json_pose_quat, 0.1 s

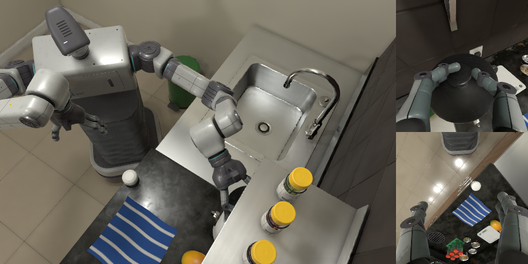R 490 1 373, 0 0 -100, 0 100 0, 126, tips 0 -75 146, 12 74 147, -12 74 147. L 828 448 385, 81 35 -46, 31 -94 -16, 32, tips 0 26 145, 12 -11 143, -12 -34 147. Camera 984 255 1192, -46 12 -88, 21 98 2
{"right": {"position": [0.490, 0.001, 0.373], "rotation": [0.001, 0.000, -1.000, 0.001], "gripper": 0.126, "thumb": [0.000, -0.075, 0.146], "index": [0.012, 0.074, 0.147], "middle": [-0.012, 0.074, 0.147]}, "left": {"position": [0.828, 0.448, 0.385], "rotation": [0.150, -0.851, -0.092, -0.495], "gripper": 0.032, "thumb": [0.000, 0.026, 0.145], "index": [0.012, -0.011, 0.143], "middle": [-0.012, -0.034, 0.147]}}

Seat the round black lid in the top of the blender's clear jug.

{"right": {"rotation": [0.001, 0.000, -1.000, 0.000]}, "left": {"position": [0.828, 0.448, 0.384], "rotation": [0.146, -0.851, -0.094, -0.495], "gripper": 0.035, "thumb": [0.000, 0.028, 0.145], "index": [0.012, -0.013, 0.143], "middle": [-0.012, -0.037, 0.147]}}
